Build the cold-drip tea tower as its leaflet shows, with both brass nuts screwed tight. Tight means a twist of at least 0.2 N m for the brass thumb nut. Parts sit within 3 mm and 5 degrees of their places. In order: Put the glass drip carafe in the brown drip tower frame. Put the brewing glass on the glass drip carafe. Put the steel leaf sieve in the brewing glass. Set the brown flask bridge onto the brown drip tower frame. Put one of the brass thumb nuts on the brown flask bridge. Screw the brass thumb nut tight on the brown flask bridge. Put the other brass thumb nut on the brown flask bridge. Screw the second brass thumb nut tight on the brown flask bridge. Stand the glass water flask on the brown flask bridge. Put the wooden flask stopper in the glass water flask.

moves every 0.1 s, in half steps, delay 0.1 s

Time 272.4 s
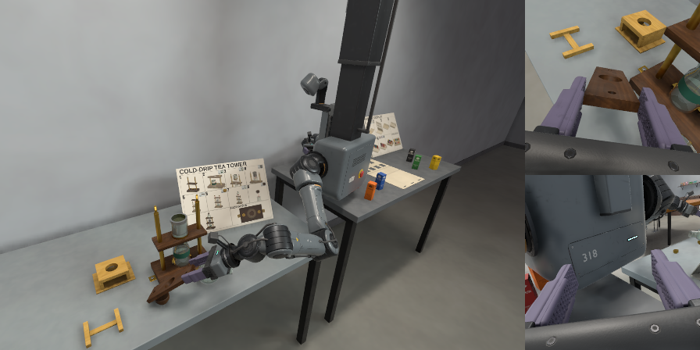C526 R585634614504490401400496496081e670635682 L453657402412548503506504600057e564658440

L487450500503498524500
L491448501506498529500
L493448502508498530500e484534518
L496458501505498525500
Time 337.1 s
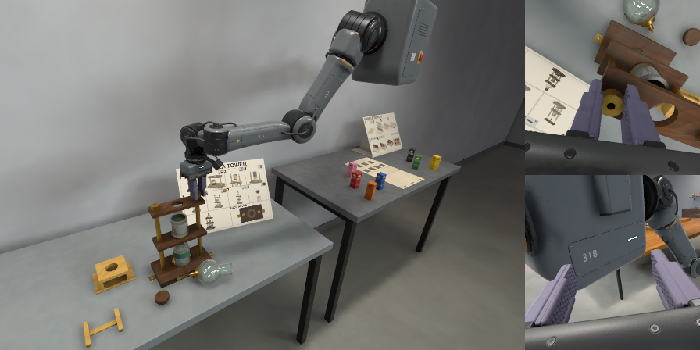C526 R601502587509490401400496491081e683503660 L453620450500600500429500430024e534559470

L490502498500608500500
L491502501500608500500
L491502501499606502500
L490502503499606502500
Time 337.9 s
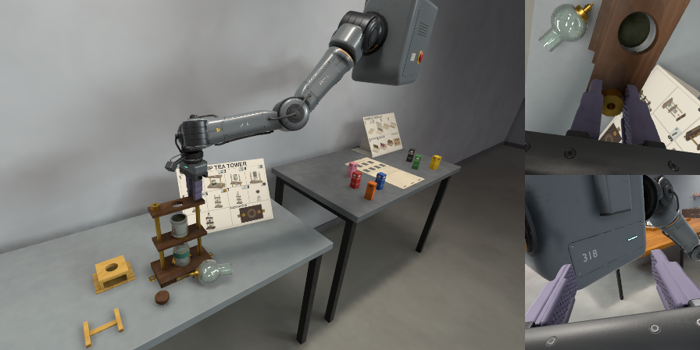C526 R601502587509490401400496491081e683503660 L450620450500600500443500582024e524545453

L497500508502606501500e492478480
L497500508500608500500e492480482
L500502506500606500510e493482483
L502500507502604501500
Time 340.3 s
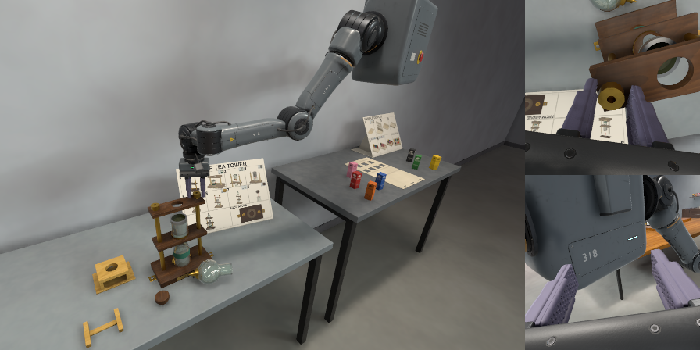C526 R601502587509490401400496491081e683503660 L451620451500600501404500471034e531556468

L500502500498394499500
L500500500498394499500
L500500500500394500500
L500500500500394500500
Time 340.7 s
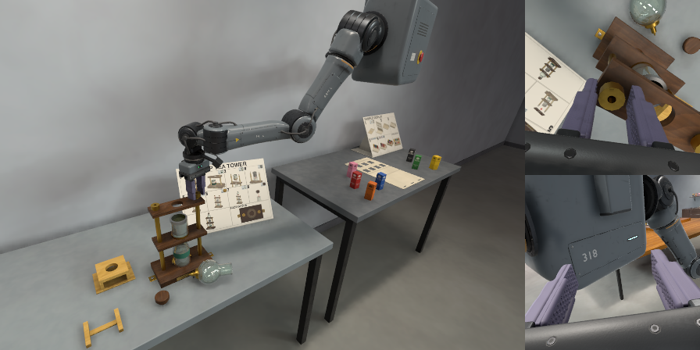C526 R601502587509490401400496491081e683503660 L451620451500600501467501406034e536560474

L500500500498392499500
L500500500498392499500
L500500500500394500500
L500500500500394500500
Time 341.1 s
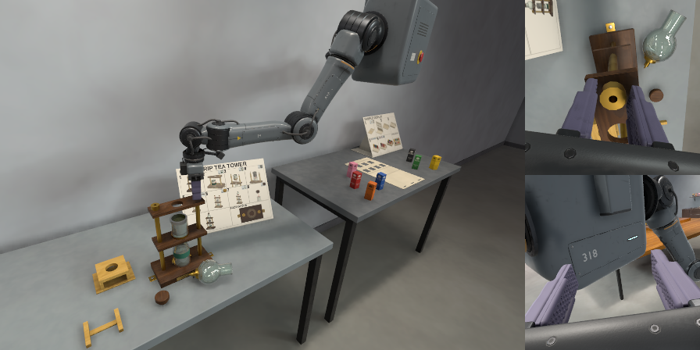C526 R601502587509490401400496491081e683502660 L451620451500600501548500412034e538561476

L500500500498394499466
L499500502498394499500
L500500500500400500500
L500500500500438500500
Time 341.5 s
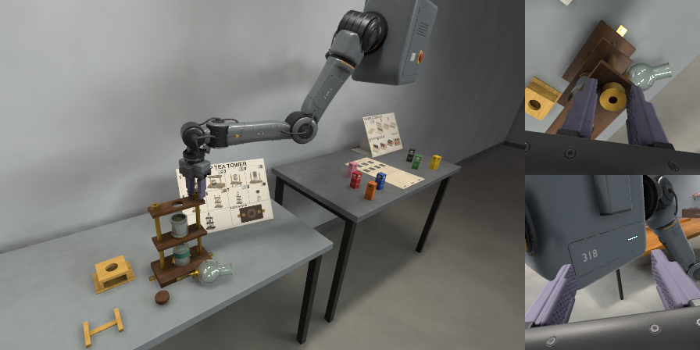C526 R601502587509490401400496491081e683502660 L451620452500600500597500475028e537561477

hold
hold
hold
L498500499500500500500
hold
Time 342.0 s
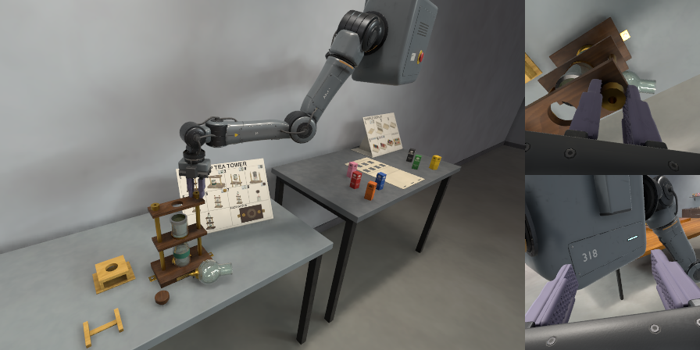C526 R601502587509490401400496491081e683502660 L451620451500600500600500493026e537561477

hold
L497500501500546500500
L497500501500592500500
L498500499500606500500
L498500499500608500500
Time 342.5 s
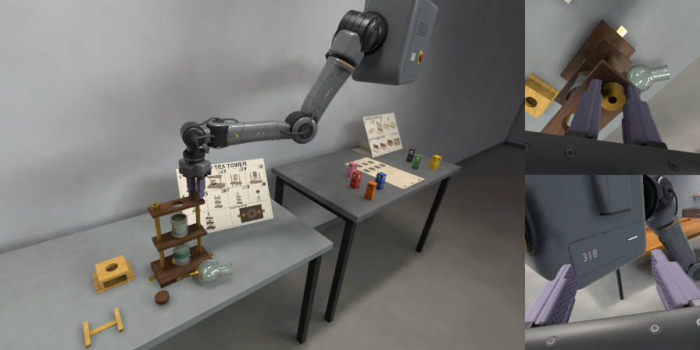C526 R601502587509490401400496491081e683502660 L451620451501600500582500442026e538561477

L497500501500608500500
L497500501500608500500
L497500501500608500500
L497500501500608500500
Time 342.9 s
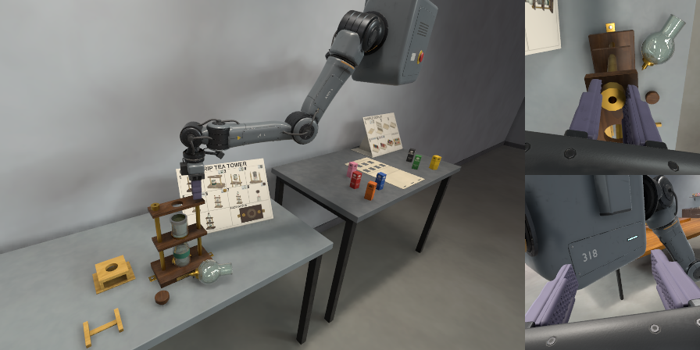C526 R601502587509490401400496491081e683502660 L451620451501600500514500401026e537561475

L497500501500608500500
L497500501500608500500
L497500501502610501500
L497500501502608501500
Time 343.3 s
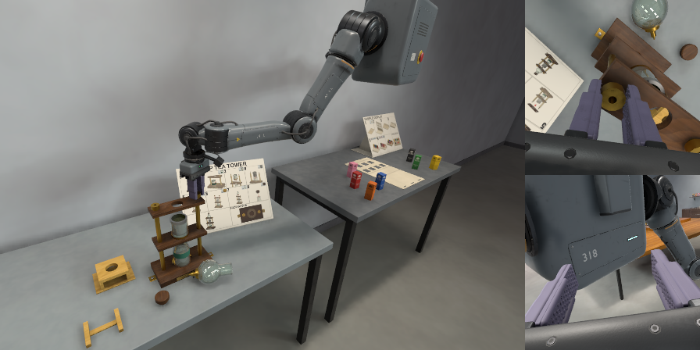C526 R601502587509490401400496491081e683502660 L451620451500600500437500422026e535559472

L497500501500608500500
L497500501500608500500e477478468
L497500501500608500500
L497500501500608500500
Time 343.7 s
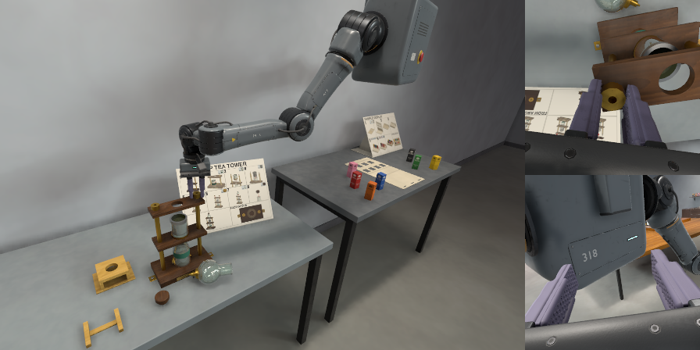C526 R601502587509490401400496491081e683502660 L451620451500600500400500493026e531555466

L497500501500608500500e484480469
L499500502500608500500e493490485
L499500502500608500500e496496492
L499500502500608500500e499498497
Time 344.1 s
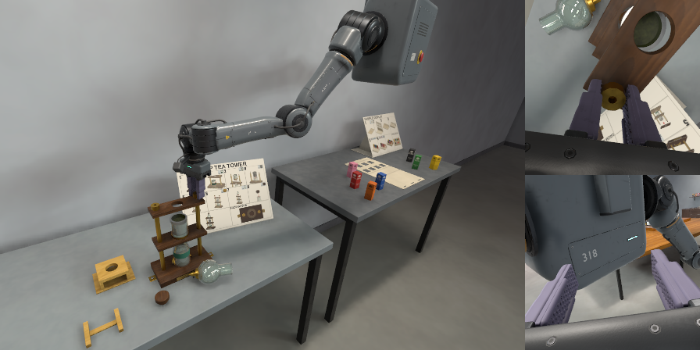C526 R601502587509490401400496491081e683503660 L451620451500600500427500568026e529553462

L499500502500608500500e501502503
L499500502500608500500e500498500
L499500502500606500500e498498499
L497500501500606500510e493492489
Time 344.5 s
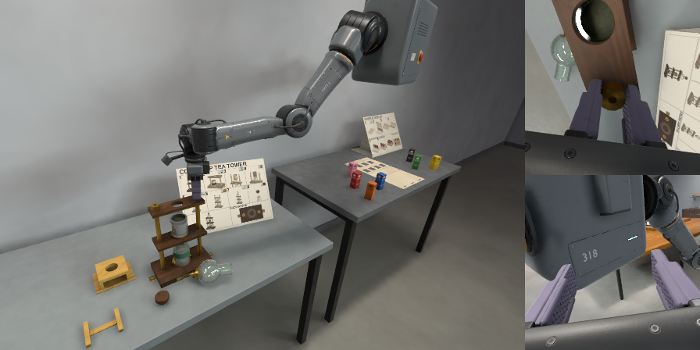C526 R601502587509490401400496491081e683502660 L451620451500600500500500600026e529552462

L497500501500606500508
L497500501500600500500e486476467
L500500500500562500500
L500500500500512500500
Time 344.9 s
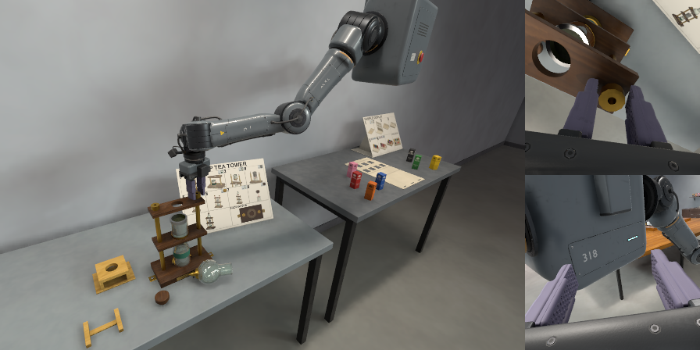C526 R601502587509490401400496491081e683503660 L451620452500600500563500578034e527549456

L500500500500456500500
L500500500500412500500e510520531
L500500500500394500500
L502502501500392500500
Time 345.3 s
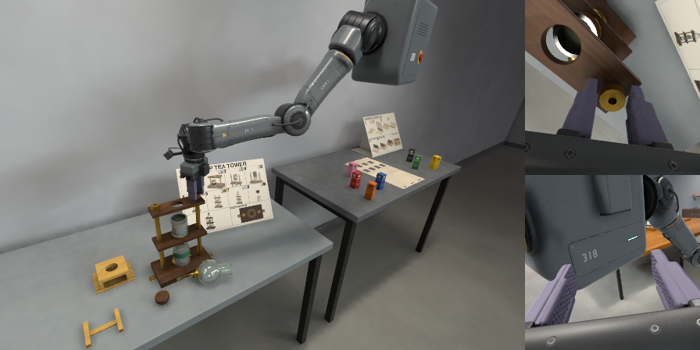C526 R601502587509490401400496491081e683502660 L451620452500600500512500599034e529552462

L500500500500392500500e522528540
L500500500500392500500
L502502501500394500500
L501500498498394499500
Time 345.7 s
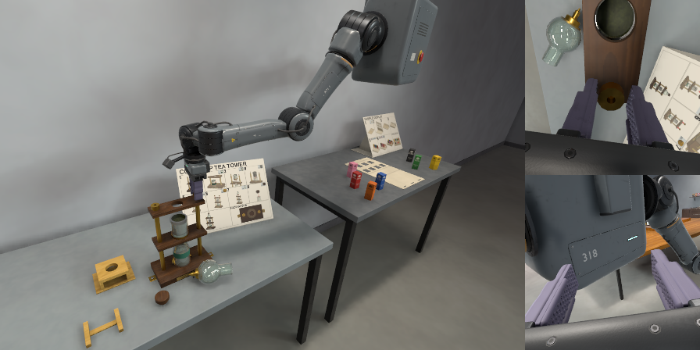C526 R601502587509490401400496491081e683502660 L451620452500600501435499576034e533557469

L500500500498394499500
L499500502498394499500
L500500500500392500500
L501500498500392500500
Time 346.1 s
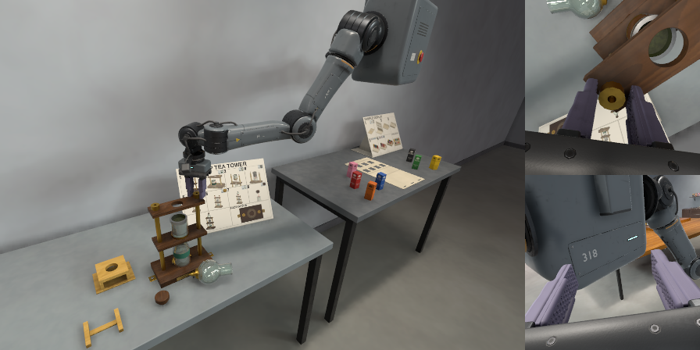C526 R601502587509490401400496491081e683502660 L451620452500600501400500502034e536560474

L500500500498394499500
L500500500498394499500
L500500500500394500500
L500500500500392500500
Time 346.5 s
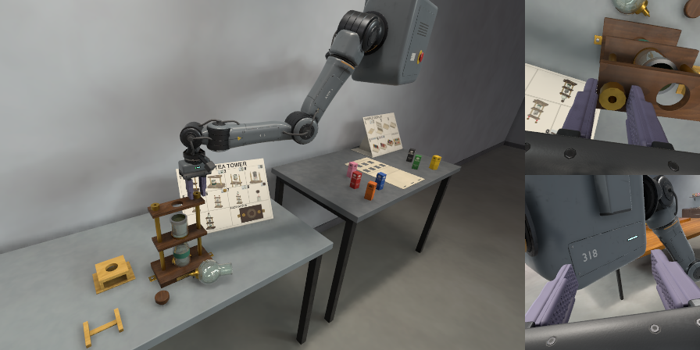C526 R601502587509490401400496491081e683502660 L451620451500600500424500435034e538561476

L497500501500392500500
L498500499498394499500
L500500500498394499500
L500500500500394500500
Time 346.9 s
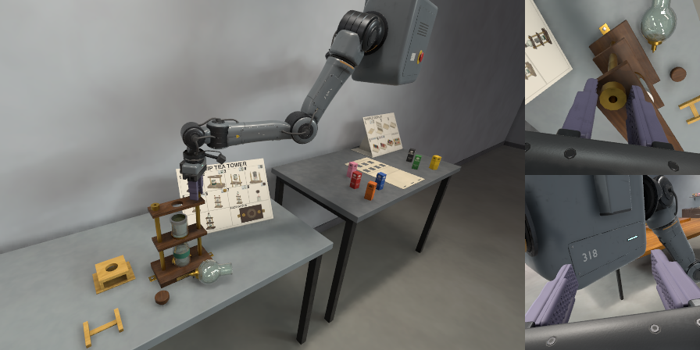C526 R601502587509490401400496491081e683502660 L451620451500600500507500400034e538561477

L500500500500392500500
L500500500500392500500
L500500500500394500500
L500500500500394500466
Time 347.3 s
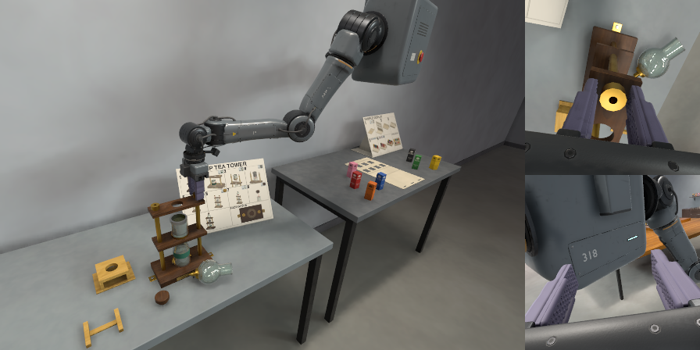C526 R601502587509490401400496491081e683502660 L451620452499600500579501438034e535560479

L500500500501392498500e469484508
L500500500501400498500
L498498499498440499500
L498500499
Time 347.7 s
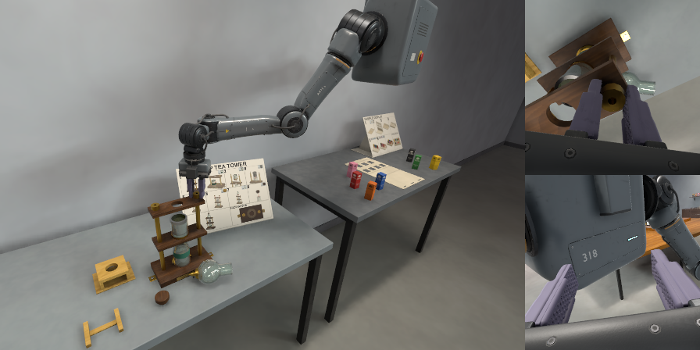C526 R601502587509490401400496491081e683503660 L451621452500600500600500502025e530557480

L498500499500498500500
hold
hold
hold
L498500499500548500500
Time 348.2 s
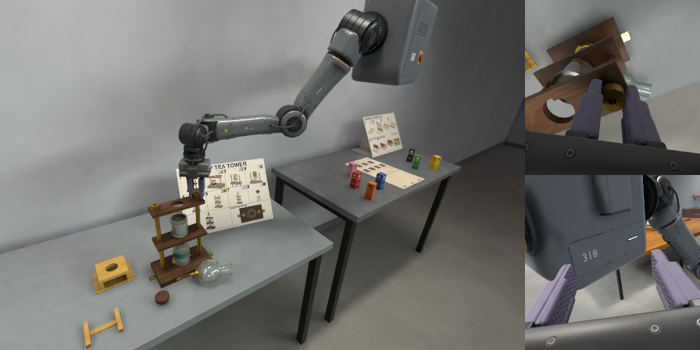C526 R601502587509490401400496491081e683503660 L451621452500600500600500503025e529557480

L498500499500594500500
L499500497499608502500
L499500497499608502500
L499500497500610500500
